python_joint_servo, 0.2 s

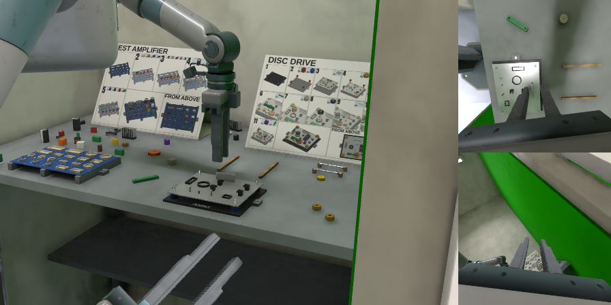R joints -39 37 -36 99 23 74 -148, 221 -215 169, 81 36 46, 58 -43 -69, 30. L joints 58 69 -93 117 63 -66 15, 428 400 87, 0 0 -100, 62 78 0, 31. Torso joints 929. Base. Camera 23 -802 512, 32 89 -31, 94 -33 1
right.servo_j([-0.687, 0.643, -0.631, 1.729, 0.409, 1.293, -2.589])
right.gripper.move(0.030)
left.servo_j([1.007, 1.205, -1.626, 2.039, 1.099, -1.158, 0.266])
left.gripper.move(0.031)
torso.move(0.929)
base.move(0.000, 0.000, 0.000)

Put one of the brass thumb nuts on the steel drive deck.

right.servo_j([-0.688, 0.643, -0.631, 1.730, 0.408, 1.294, -2.590])
left.servo_j([0.968, 1.339, -1.600, 2.032, 1.139, -1.094, 0.450])
